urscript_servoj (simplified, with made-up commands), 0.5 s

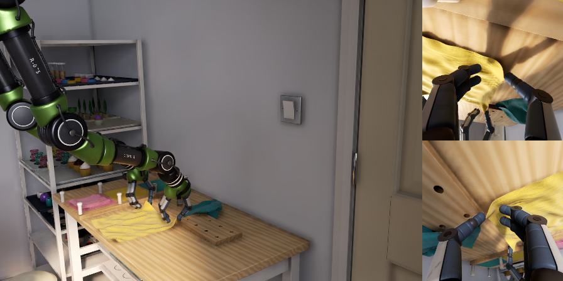R joints -7 13 58 -5 -33 -143, 576 -125 816, 1 31 -95, -94 34 10, 24, tips 0 -21 145, 12 20 147, -12 20 147. L joints -11 12 57 1 -29 -154, 568 80 811, 0 -31 -95, 99 16 -5, 40, tips 0 29 145, 12 -28 147, -12 -28 146. Torso joints 802. Base. Camera -134 -1303 1383, 59 78 -21, 80 -60 -3
right: servoj([-0.1174, 0.2215, 1.0105, -0.0931, -0.5818, -2.4973])
right: rq_move(207)
right: set_thumb([0.000, -0.021, 0.145])
right: set_index([0.012, 0.020, 0.147])
right: set_middle([-0.012, 0.020, 0.147])
left: servoj([-0.1974, 0.2176, 0.9872, 0.0179, -0.4975, -2.6807])
left: rq_move(175)
left: set_thumb([0.000, 0.029, 0.145])
left: set_index([0.012, -0.028, 0.147])
left: set_middle([-0.012, -0.028, 0.146])
set_torso([0.802])
set_base([0.000, 0.000, 0.0000])

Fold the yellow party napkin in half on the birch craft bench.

right: servoj([-0.1151, 0.2267, 1.0061, -0.0904, -0.5828, -2.5012])
right: rq_move(206)
left: servoj([-0.1951, 0.2283, 0.9735, 0.0196, -0.4942, -2.6839])
left: rq_move(173)
left: set_thumb([0.000, 0.030, 0.145])
left: set_middle([-0.012, -0.028, 0.147])
